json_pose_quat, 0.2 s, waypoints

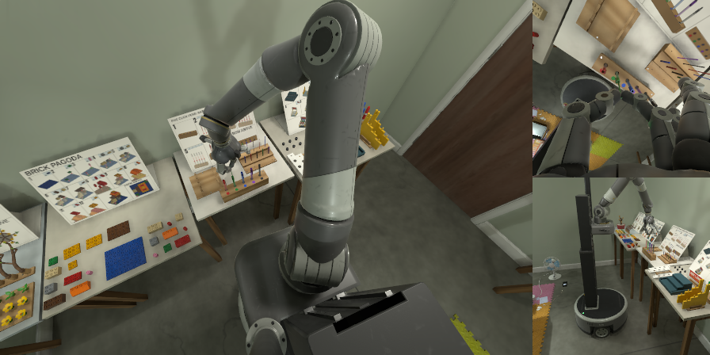R 526 107 1012, 10 -2 -99, 66 -74 9, 0, tips 0 -13 175, 30 101 174, 0 9 178, -30 101 173. Base. Head -20 58. Camera 5 133 1720, 50 -18 -85, -34 -94 0
{"arm": {"position": [0.526, 0.107, 1.012], "rotation": [0.029, 0.933, 0.357, 0.045], "gripper": 0.000, "thumb": [0.000, -0.013, 0.175], "index": [0.030, 0.101, 0.174], "middle": [0.000, 0.009, 0.178], "ring": [-0.030, 0.101, 0.173]}, "base": [0.000, 0.000, 0.000], "head": [-0.347, 1.013]}

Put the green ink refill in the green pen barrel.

{"arm": {"position": [0.527, 0.109, 1.006], "rotation": [0.023, 0.932, 0.358, 0.046], "thumb": [0.000, -0.009, 0.174], "index": [0.030, 0.100, 0.174], "middle": [0.000, 0.003, 0.175]}, "head": [-0.339, 1.012]}
